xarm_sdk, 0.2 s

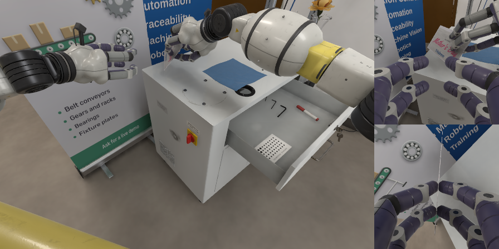R 972 320 1010, 46 70 -55, 35 -71 -61, 0, tips 29 -7 234, 29 15 234, -29 11 234, -29 -12 234. L 760 450 1045, 93 -20 -31, -21 -98 0, 32, tips 29 29 235, 29 -28 235, -29 -28 235, -29 29 235. Camera 149 23 1402, 67 20 -71, 29 -96 0
right.set_servo_cartesian([972.5, 319.7, 1010.2, -132.2, -35.1, -6.0])
right.set_gripper_position(0)
right.move_thumb(29.5, -7.1, 233.8)
right.move_index(29.5, 15.2, 233.7)
right.move_middle(-29.5, 10.7, 234.0)
right.move_ring(-29.5, -12.1, 233.8)
left.set_servo_cartesian([759.7, 450.1, 1045.2, 179.7, -71.8, -11.7])
left.set_gripper_position(134)
left.move_thumb(29.5, 28.8, 234.5)
left.move_index(29.5, -28.5, 234.7)
left.move_middle(-29.5, -28.5, 234.7)
left.move_ring(-29.5, 28.5, 234.6)

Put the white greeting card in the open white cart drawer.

right.set_servo_cartesian([971.2, 306.6, 1011.0, -133.0, -34.8, -6.6])
right.move_thumb(29.5, -1.9, 231.7)
right.move_index(29.5, 5.3, 229.8)
right.move_middle(-29.5, 2.4, 230.7)
right.move_ring(-29.5, -3.1, 230.3)
left.set_servo_cartesian([759.9, 450.0, 1045.2, 179.7, -71.8, -11.7])
left.move_thumb(29.5, 28.3, 235.0)
left.move_index(29.5, -28.8, 234.8)
left.move_middle(-29.5, -28.8, 234.8)
left.move_ring(-29.5, 29.1, 234.8)
